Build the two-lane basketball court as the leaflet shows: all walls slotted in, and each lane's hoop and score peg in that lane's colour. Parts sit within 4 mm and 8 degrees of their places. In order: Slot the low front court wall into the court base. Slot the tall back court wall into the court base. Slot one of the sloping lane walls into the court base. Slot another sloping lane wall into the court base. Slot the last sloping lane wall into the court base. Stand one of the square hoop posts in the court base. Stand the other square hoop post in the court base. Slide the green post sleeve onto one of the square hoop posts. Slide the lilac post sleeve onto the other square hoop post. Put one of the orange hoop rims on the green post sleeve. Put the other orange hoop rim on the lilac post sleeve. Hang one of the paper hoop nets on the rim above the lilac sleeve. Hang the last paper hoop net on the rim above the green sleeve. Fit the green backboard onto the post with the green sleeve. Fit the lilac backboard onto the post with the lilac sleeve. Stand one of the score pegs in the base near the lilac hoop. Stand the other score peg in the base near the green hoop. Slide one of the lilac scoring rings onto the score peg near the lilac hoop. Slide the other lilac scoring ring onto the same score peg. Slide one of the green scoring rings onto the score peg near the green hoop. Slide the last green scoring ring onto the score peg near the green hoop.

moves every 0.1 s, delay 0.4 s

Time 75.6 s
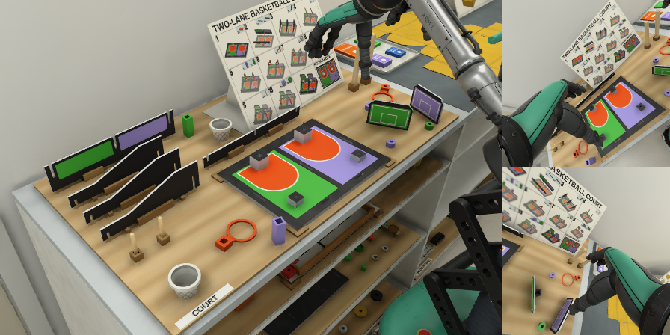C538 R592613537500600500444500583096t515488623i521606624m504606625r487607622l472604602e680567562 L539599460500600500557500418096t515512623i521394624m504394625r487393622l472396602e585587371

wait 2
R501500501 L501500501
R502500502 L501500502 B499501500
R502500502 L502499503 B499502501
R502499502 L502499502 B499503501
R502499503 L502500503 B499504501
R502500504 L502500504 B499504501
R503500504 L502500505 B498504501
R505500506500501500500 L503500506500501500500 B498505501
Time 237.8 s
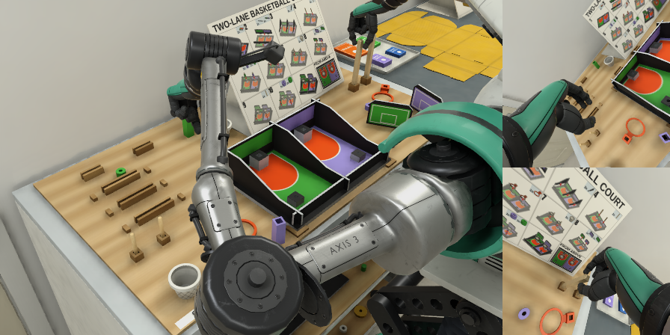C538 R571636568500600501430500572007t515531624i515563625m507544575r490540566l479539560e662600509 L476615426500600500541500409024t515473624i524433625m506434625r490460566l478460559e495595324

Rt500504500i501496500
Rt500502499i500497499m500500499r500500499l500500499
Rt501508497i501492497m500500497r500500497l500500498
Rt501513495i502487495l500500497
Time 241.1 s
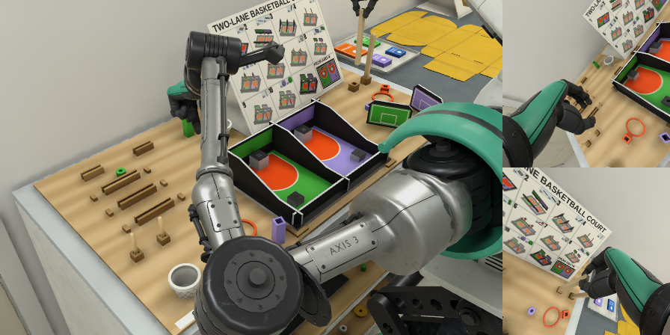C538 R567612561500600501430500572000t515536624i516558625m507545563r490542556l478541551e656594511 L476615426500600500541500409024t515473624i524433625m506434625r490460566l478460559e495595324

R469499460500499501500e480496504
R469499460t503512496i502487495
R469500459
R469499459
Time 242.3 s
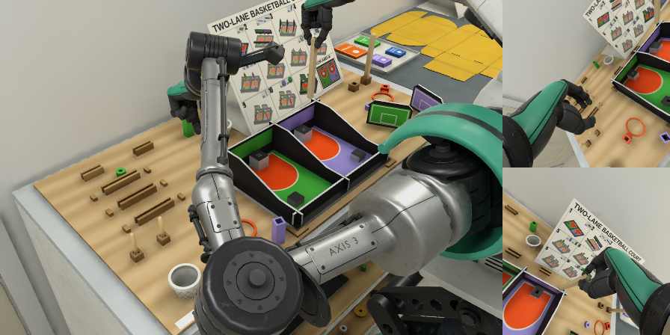C538 R527612508499600503429497571000t516536624i516558625m507545563r490542556l478541551e623591513 L475615426500600500541500409024t515473624i524433625m506434625r490460566l478460559e495595324

R471501460
R472500462501500501500
R476504468
R480506474t501512496i502487495
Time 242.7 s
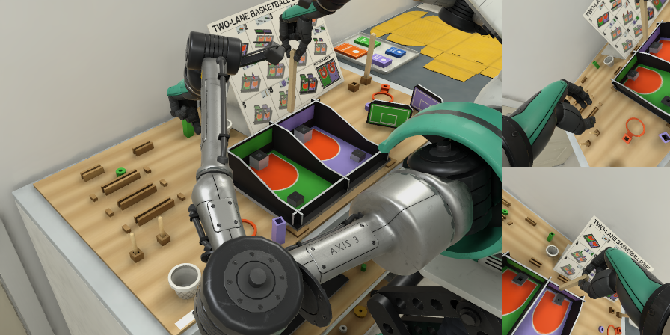C538 R514612491498600504429496570000t516536624i516558625m507545563r490542556l478541551e607589508 L475616426500600500541500409024t515473624i524433625m506434625r490460566l478460559e495595324

R483508480
R487510485
R493513491
R497514497
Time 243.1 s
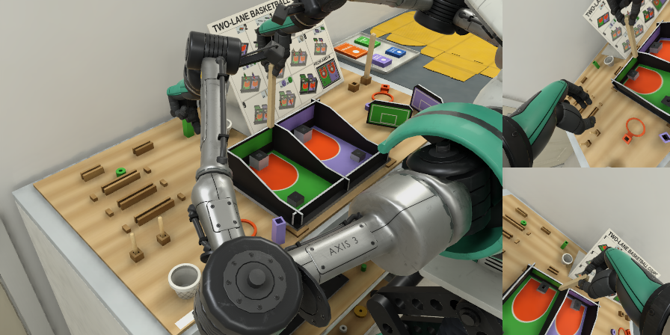C538 R503613477498600505429495570000t516536624i516558625m507545563r490542556l478541551e593588501 L475615426500600500541500409024t515473624i524433625m506434625r490460566l478460559e495595324

R500515499e502504501
R501515500
R501511500
R500508501
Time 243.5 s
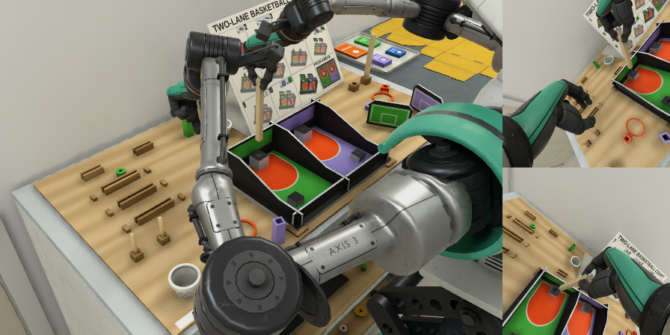C538 R499618473497600505429495570000t516536624i516558625m507545563r490542556l478541551e589590498 L475615426500600500541500409024t515473624i524433625m506434625r490460566l478460559e495595324

R500504501
hold
hold
hold
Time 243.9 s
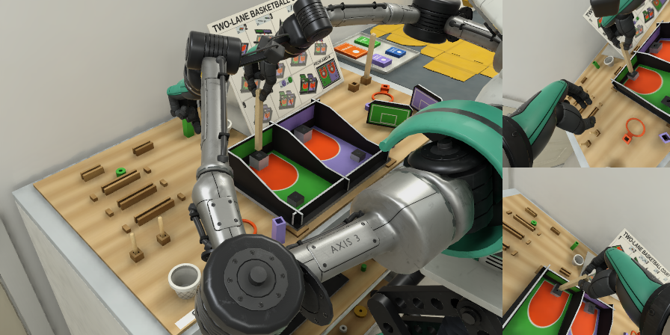C538 R499624473497600505429494570000t516536624i516558625m507545563r490542556l478541551e590592498 L476616426500600500541500409024t515473624i524433625m506434625r490460566l478460559e495594323

hold
R500499500
Rt500512496
R500499500
hold
R500499500
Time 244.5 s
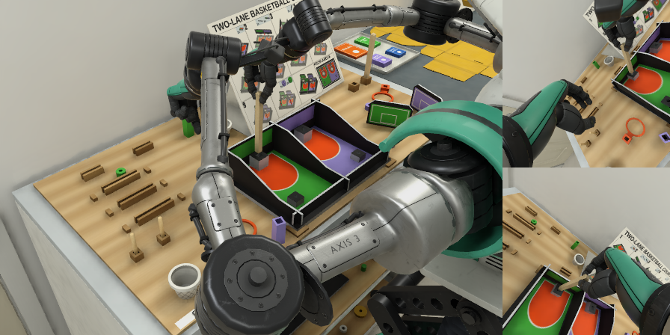C538 R499624473497600505429494570000t516536624i516558625m507545563r490542556l478541551e590592498 L475615426500600500541500409024t515473624i524433625m506434625r490460566l478460559e495594323

hold
hold
R501500500
R501501500500501500500
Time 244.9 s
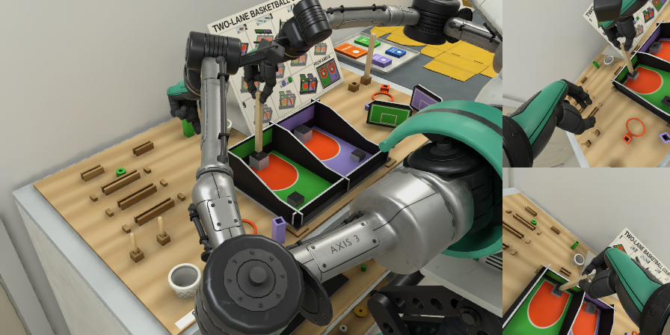C538 R499624473497600505429494570000t515536624i516558625m507545563r490542556l478541551e590592498 L475615426500600500541500409024t515473624i524433625m506434625r490460566l478460559e495594323

R501503500
R500504500500501499500
R500504500500501499500
R500503500500501500500
R500503500
R500503500500501500500
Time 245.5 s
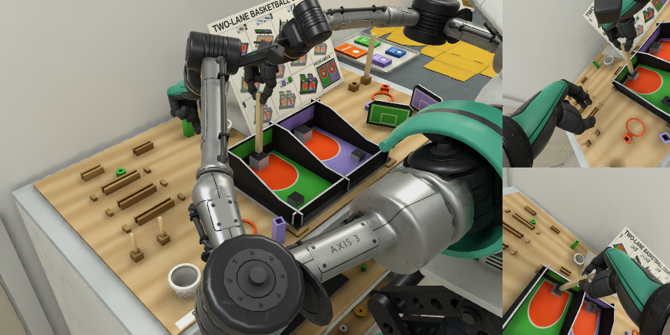C538 R499625473498600505430495571000t515536624i516558625m507545563r490542556l478541551e590592498 L476615426500600500541500409024t515473624i524433625m506434625r490460566l478460559e495594323

R501504500
R501504500
R500504500
R500505500
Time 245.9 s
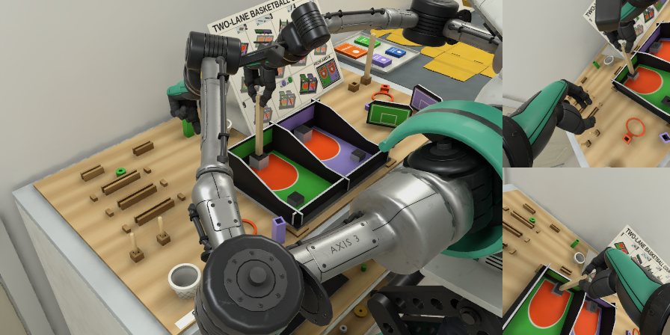C538 R499627473498600505431495572000t515536624i516558625m507545563r490542556l478541551e590593498 L475615426500600500541500409024t515473624i524433625m506434625r490460566l478460559e495594323

R500506500
R500507500
R500507500
R500507500
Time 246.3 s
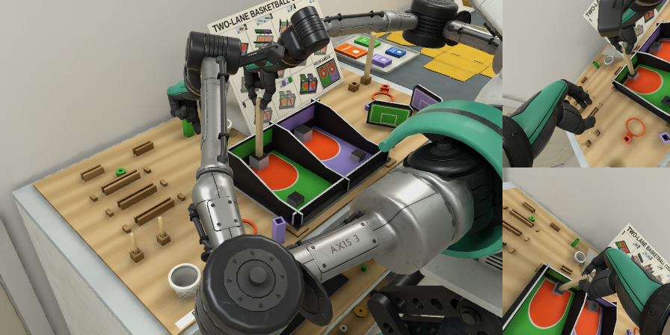C538 R499629473498600505431495572000t515536624i516558625m507545563r490542556l478541551e590594498 L475615426500600500541500409024t515473624i524433625m506434625r490460566l478460559e495594323

R500506500
R501505500
R501504500
R500503500
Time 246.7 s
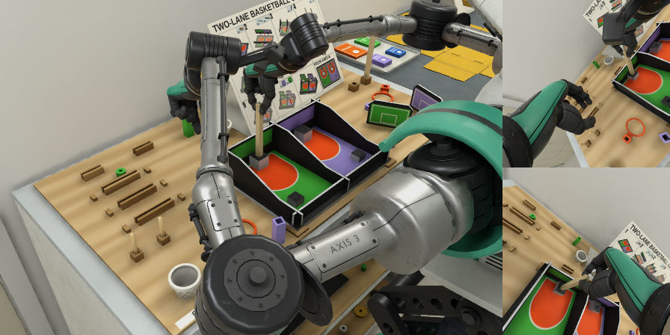C538 R499632473498600505431495572000t515536624i516558625m507545563r490542556l478541551e590596498 L475615426500600500541500409024t515473624i524433625m506434625r490460566l478460559e495594323

R500502500
hold
R500502500
hold
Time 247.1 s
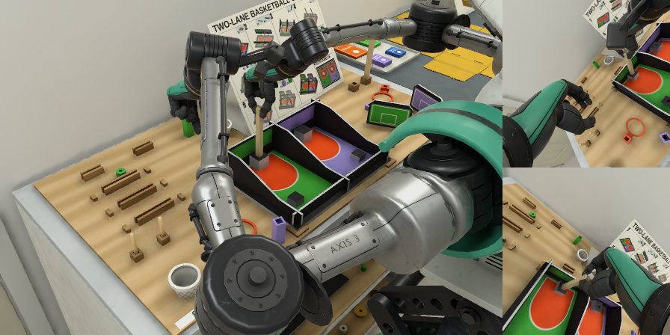C538 R499634473498600505431495572000t515536624i516558625m507545563r490542556l478541551e590597498 L475615426500600500541500409024t515473624i524433625m506434625r490460566l478460559e495594323

hold
Rt501509497i502490496
Rt500503499i500497499
Rt500499500i500501500
Rt500499500i500501500
Rt500498500i500502500
Rt500498500
Rt500494500i499506500m500500502r500499501l500499501
Rt500489500i499511500m500501504r500497503l500499504
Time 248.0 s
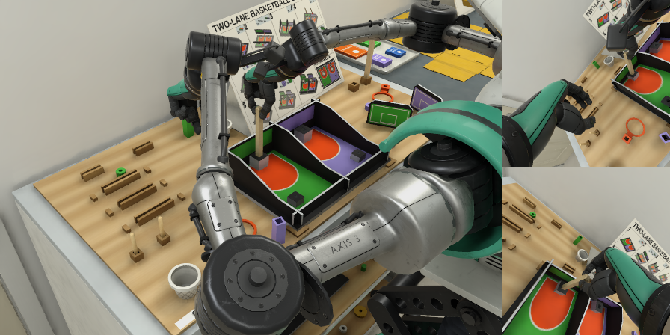C538 R499634473498600505431495572003t515534624i516559625m507545563r490542556l478541551e590597498 L475615426500600500541500409024t515473624i524433625m506434625r490460566l478460559e495594323

Ri499510500m500499505r500498506l500499503
Rt500493500i500507500m499498507l501499506
Rm499498507r500500504
Rl501499504
Rr500500502l500500502
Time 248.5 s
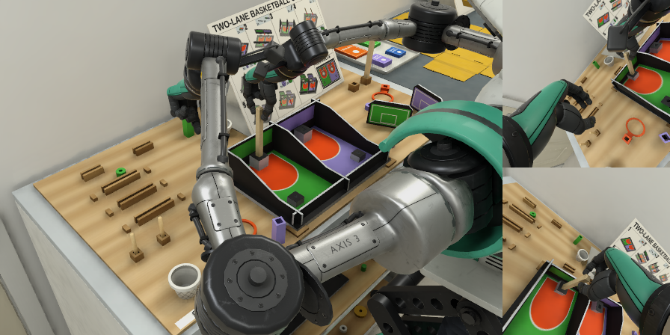C538 R499634473498600505431495572015t515526624i515568625m507546566r491540558l478540554e590597498 L475615426500600500541500409024t515473624i524433625m506434625r490460566l478460559e495594323

Rm500500501r500500502
R501499500m500500501
Rr500500502
R500499500
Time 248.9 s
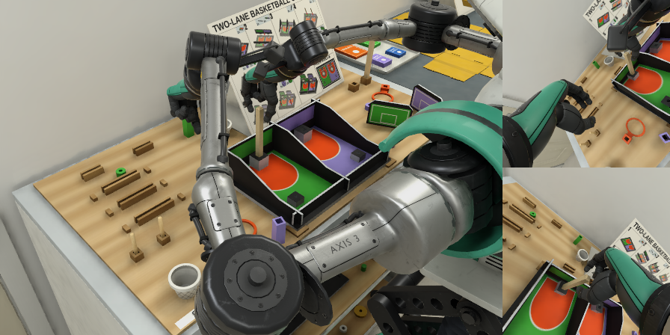C538 R499634473498600505431495572021t515522624i515572625m506543574r491540565l479539560e590597498 L475615426500600500541500409024t515473624i524433625m506434625r490460566l478460559e495594323

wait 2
R500495499
R501489499
R501484500
R502481501e501489501
R505479505e504488504
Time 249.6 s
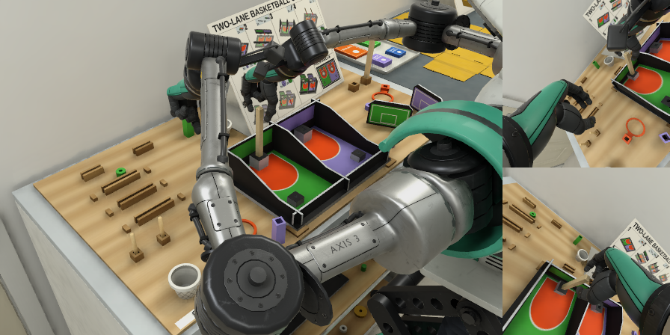C538 R499633473498600505431495572021t515522624i515572625m506543574r491540566l479539560e590597498 L475615426500600500541500409024t515473624i524433625m506434625r490460566l478460559e495594323

R510480513e511491508
R519488526499500500500e524497516
R529495538e536501522
R534500543e542505523
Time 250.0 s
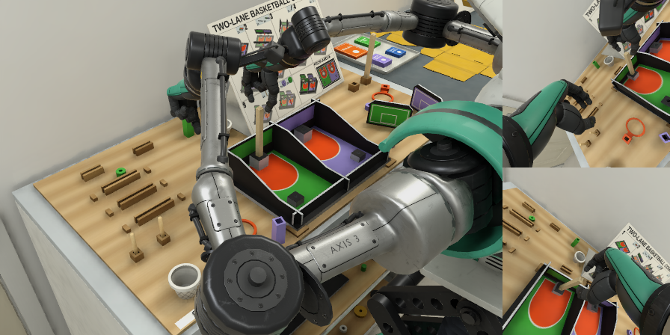C538 R500626474498600505431495572021t515522624i515572625m506543574r491540566l479539560e591593499 L475615426500600500541500409024t515473624i524433625m506434625r490460566l478460559e495595323

R535499543e544504520
R534499542499500499500
R533499542
R533498542
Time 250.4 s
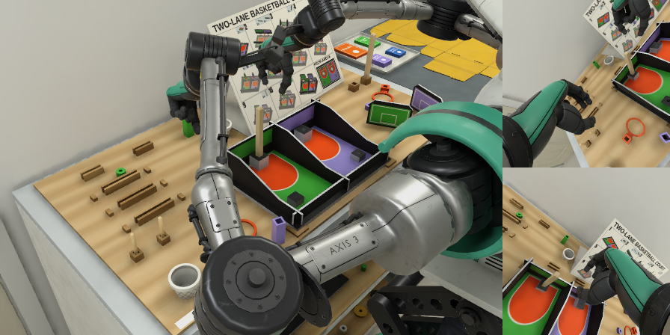C538 R511623488498600504431495572021t515522624i515573625m506543574r491540566l479539560e604593507 L476616426500600500541500409024t515473624i524433625m506434625r490460566l478460559e495594323

R533498542
R534499542499499499500e542500504
R534500542e541499501
R534499543e538500499
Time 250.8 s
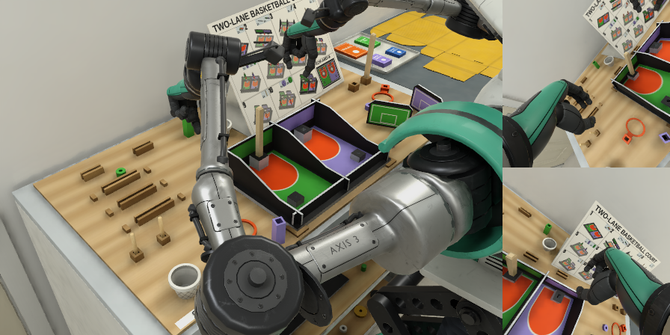C538 R525622506498600503431496572021t515522624i515573625m506543574r491540566l479539560e623595513 L475615426500600500541500409024t515473624i524433625m506434625r490460566l478460559e495594323

R534499543
R535500542
R534499543
R534500543499500499500
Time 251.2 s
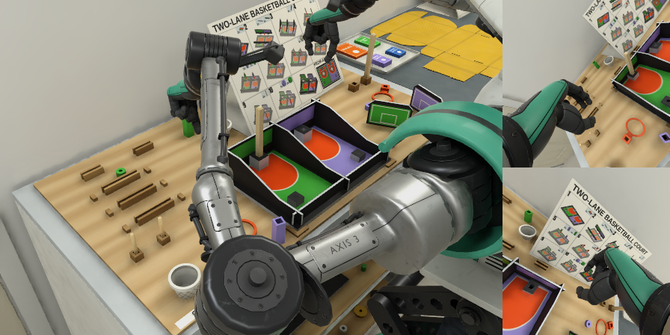C538 R542622527499600502430498572021t515522624i515573625m506543574r491540566l479539560e641595514 L476616426500600500541500409024t515473624i524433625m506434625r490460566l478460559e495594323

R534500543
R534499543
R534499543e517497494
R533499542e513496495
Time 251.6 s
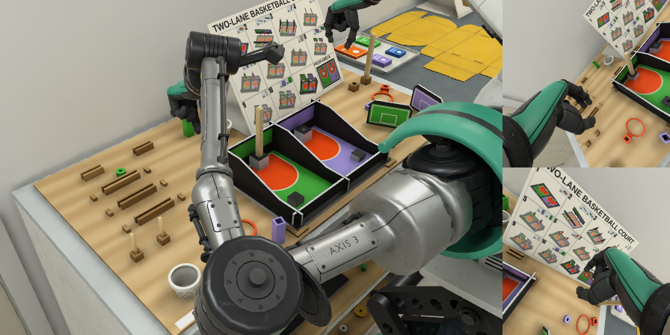C538 R556622545500600501430499571021t515522624i515573625m506543574r491540566l479539560e654596512 L476615426500600500541500409024t515473624i524433625m506434625r490460566l478460559e495595324

R533499542500500500500
R532503540
R528505536
R520510526
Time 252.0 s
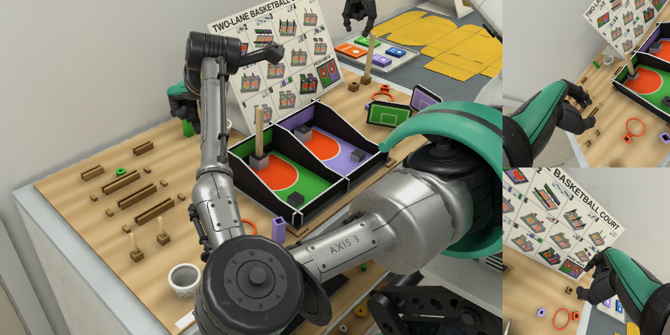C538 R570622564500600501430499571021t515522624i515573625m506543574r491540566l479539560e661595510 L476615426500600500541500409024t515473624i524433625m506434625r490460566l478460559e495594323

R513514516
R508515509
R504515506
R502513503
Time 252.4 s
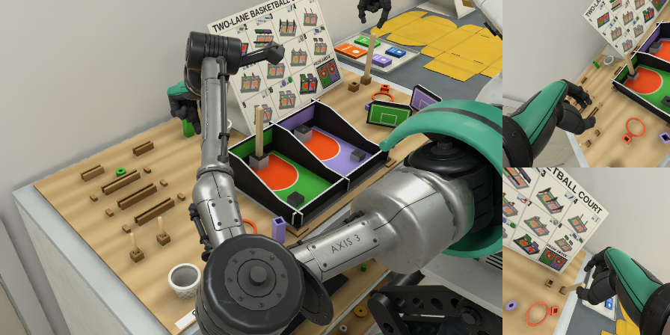C538 R581625577500600501430500571021t515522624i515573625m506543574r491540566l479539560e662596509 L476615426500600500541500409024t515473624i524433625m506434625r490460566l478460559e495594323

R500512501
R500512500
R500511499
R500508499
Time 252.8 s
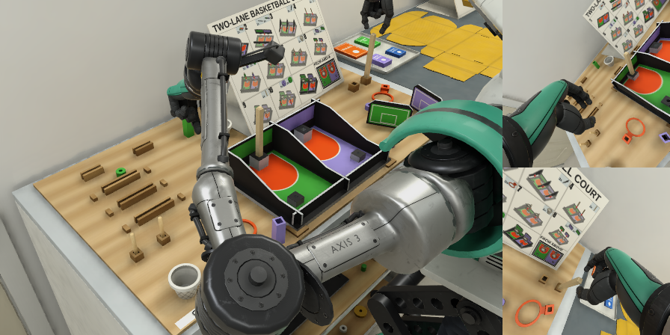C538 R583631580500600501430499571021t515522624i515573625m506543574r491540566l479539560e663597509 L476615426500600500541500409024t515473624i524433625m506434625r490460566l478460559e495594323

R500505500
R500502500
hold
hold
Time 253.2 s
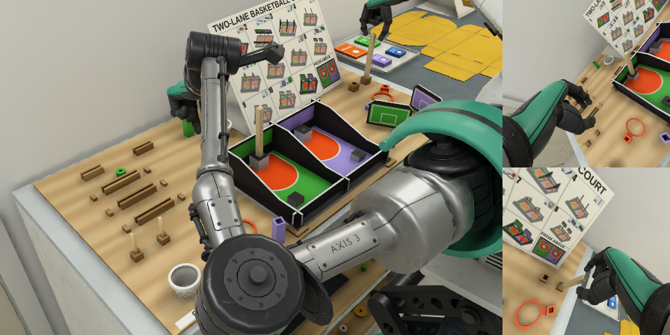C538 R582635580500600501430499571021t515522624i515573625m506543574r491540566l479539560e664598508 L476615426500600500541500409024t515473624i524433625m506434625r490460566l478460559e495594323

hold
R500500500499500500500t500504500i499496500
hold
R500499500500500500500i500496500
Rt500503500i500495500
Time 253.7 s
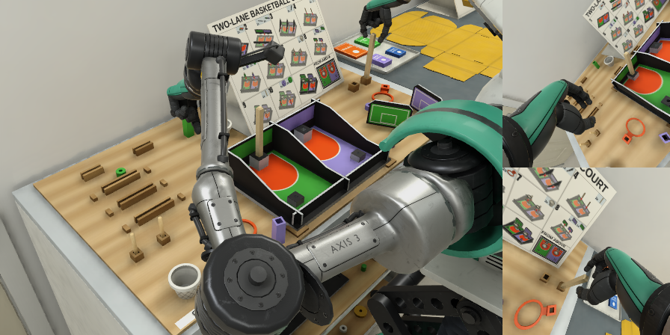C538 R582636580500600501430499571021t515522624i515572625m506543574r491540566l479539560e664599508 L476615426500600500541500409024t515473624i524433625m506434625r490460566l478460559e495594323

hold
Rt500503500i500496500
Ri500495500
Rt500503500i500495500
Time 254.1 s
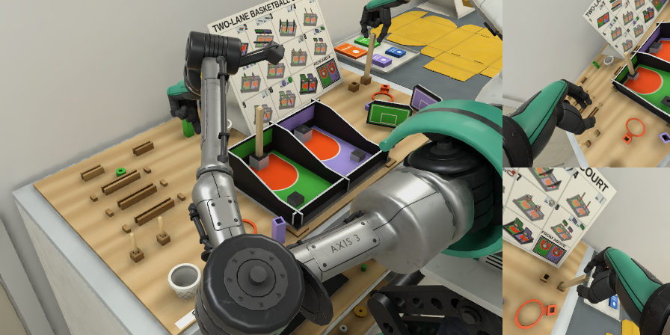C538 R582636580500600501430500571015t515526624i515568625m506543574r491540566l479539560e664599508 L475615426500600500541500409024t515473624i524433625m506434625r490460566l478460559e495594323

Rt500503500i501495500
Rt500503500i501495500
Rt500503500i501495500
Rt500503500i500495500
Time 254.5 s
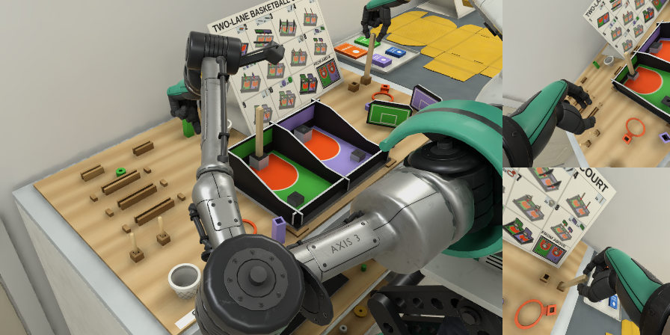C538 R582636580500600501430500571009t515529624i515562625m506543574r491540566l479539560e664599508 L476615426500600500541500409024t515473624i524433625m506434625r490460566l478460559e495594323

Rt500503500i500495500
Rt499500500i500498499
Rt500505498i501494497m500500499r500501499l500500499
Rt501511497i502489496m500500497r500500497l500500497
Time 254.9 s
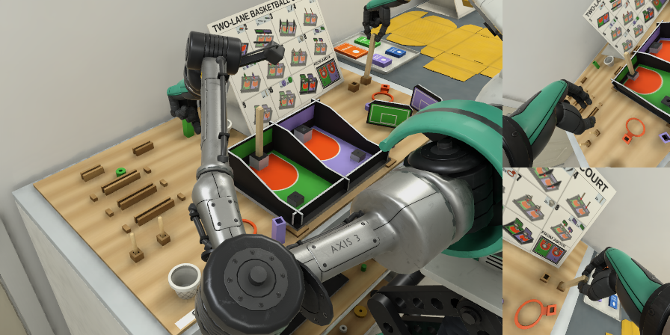C538 R582636580500600501430500571004t515532624i516557626m506543574r491540566l479539560e664599508 L476615426500600500541500409024t515473624i524433625m506434625r490460566l478460559e495594323

Rt502514495i502488495l501500497
Rt502513496m500500497r500500497
Rt502513496i502489495m500500497r500500497l501501498
Rt501512497i502489496m500500497l500500498
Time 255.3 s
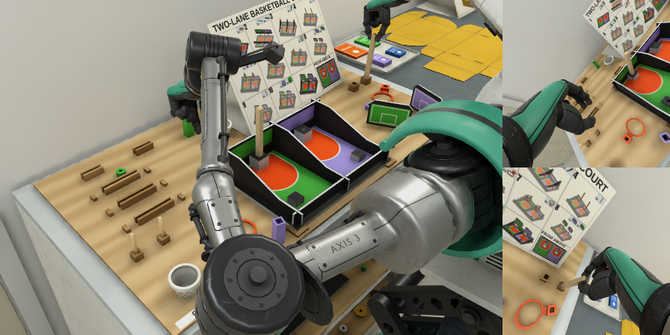C538 R582636580500600501430500571001t515533624i516554625m506544572r491540564l479539558e664599508 L476615426500600500541500409024t515473624i524433625m506434625r490460566l478460559e495594323

Rm500500497r499500497l500500498
Rm500500497r499500497l500500498
hold
R500499500t502511496m500500497r500501497l500501498
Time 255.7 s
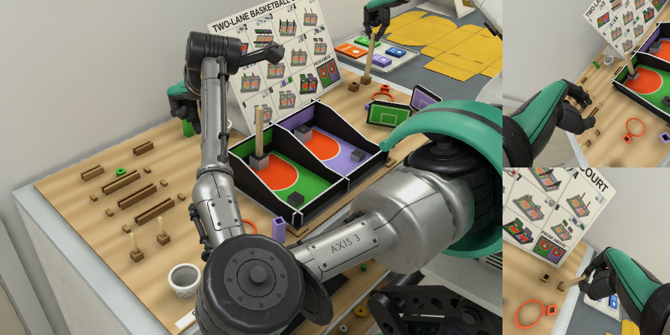C538 R582636580500600501430500571000t515535623i517553624m506544569r491540561l479540555e664599508 L476615426500600500541500409024t515473624i524433625m506434625r490460566l478460559e495594323

R500497500
R500494500m500500497l500501498
R500492500
R500491500m500501498r500501499l500501499
